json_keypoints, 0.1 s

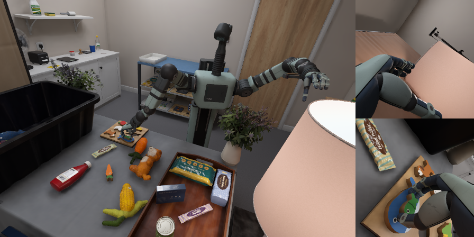R 307 -556 42, 0 0 -100, -41 -91 0, 35, tips 13 15 104, 20 63 105, 6 62 105, -8 36 47. L 638 197 538, 69 -29 -66, -61 25 -75, 81, tips 13 10 103, 18 -89 104, 3 -89 105, -11 -90 102. Base. Camera 1247 -355 758, -86 9 -51, 5 99 9
{"right": {"points": [307.9, -556.3, 162.1, 318.6, -530.9, 42.1, 296.1, -581.3, 42.1], "thumb": [12.7, 14.9, 104.4], "index": [20.3, 63.3, 105.3], "middle": [5.7, 62.2, 104.9], "ring": [-8.3, 35.9, 47.0]}, "left": {"points": [555.1, 232.8, 617.0, 607.9, 210.1, 500.3, 668.9, 184.7, 576.1], "thumb": [12.6, 10.3, 103.3], "index": [17.7, -89.0, 104.3], "middle": [3.4, -89.5, 105.3], "ring": [-10.6, -90.1, 102.1]}, "base": [0.0, 0.0, 0.000]}

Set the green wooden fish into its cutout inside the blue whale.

{"right": {"points": [307.9, -556.0, 162.4, 315.7, -537.3, 42.4, 299.1, -574.4, 42.4], "thumb": [13.7, 25.9, 102.4], "index": [19.3, 57.3, 104.3], "middle": [5.3, 56.7, 104.1], "ring": [-8.3, 36.0, 46.9]}, "left": {"points": [555.0, 232.7, 617.2, 607.7, 210.2, 500.4, 668.8, 184.7, 576.2]}}
